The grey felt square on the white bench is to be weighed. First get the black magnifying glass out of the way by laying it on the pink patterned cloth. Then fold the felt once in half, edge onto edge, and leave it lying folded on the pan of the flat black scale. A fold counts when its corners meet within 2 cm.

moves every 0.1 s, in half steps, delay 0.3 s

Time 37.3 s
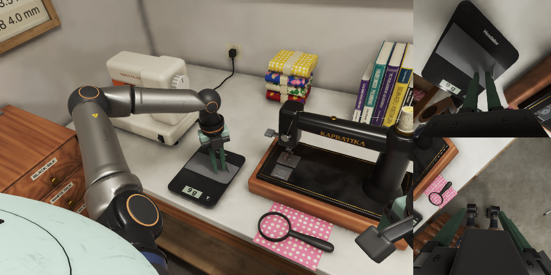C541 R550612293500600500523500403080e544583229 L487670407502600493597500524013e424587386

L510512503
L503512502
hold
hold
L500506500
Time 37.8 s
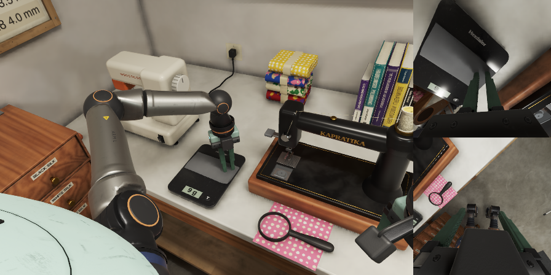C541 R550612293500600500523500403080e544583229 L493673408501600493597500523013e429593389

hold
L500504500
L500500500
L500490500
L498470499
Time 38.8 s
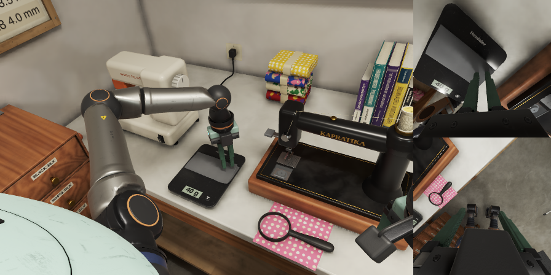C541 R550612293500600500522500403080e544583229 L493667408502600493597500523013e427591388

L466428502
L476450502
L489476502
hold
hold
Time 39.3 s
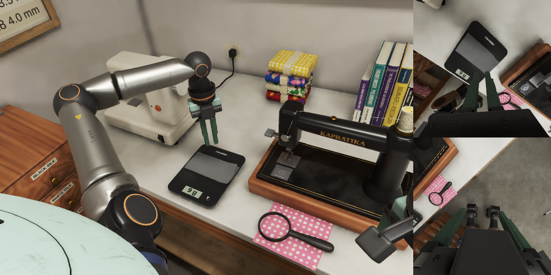C541 R550612293500600500522500403080e544583229 L483643409502600493597499523013e418582381

hold
hold
L500500500500500500540
L500500500500500500540
L500500500500500500540
L500500500500500500540
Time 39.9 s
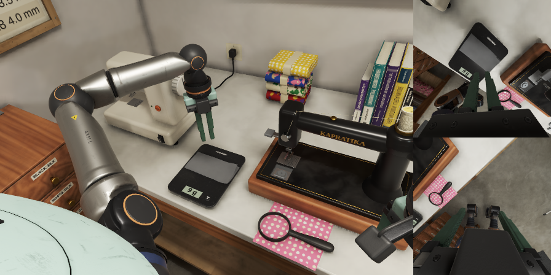C541 R550612293500600500523500403080e544583229 L482640409502600493597500523013e417581381

L500500500500500500533
hold
hold
hold
hold
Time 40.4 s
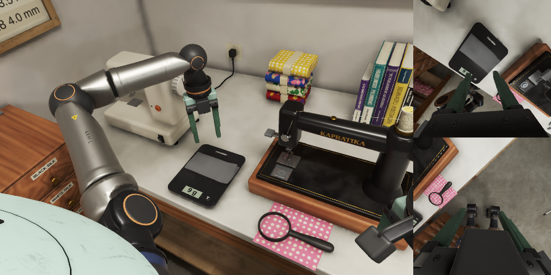C541 R550612293500600500523500403080e544583229 L482640409502600493597500523055e417581381

hold
hold
hold
hold
hold
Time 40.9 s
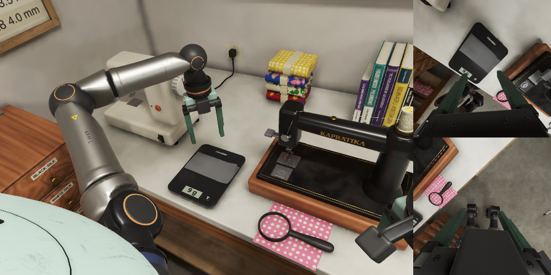C541 R550612293500600500522500403080e544583229 L482640409502600493597500523070e417581381

hold
hold
hold
hold
hold
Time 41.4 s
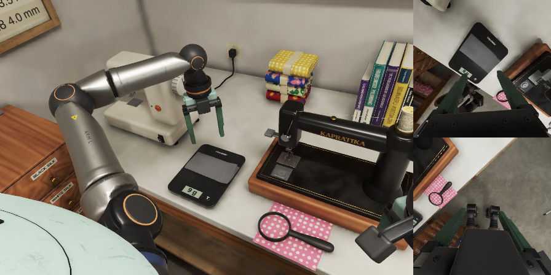C541 R550612293500600500522500403080e544583229 L482640409502600493597500523070e417581381

done
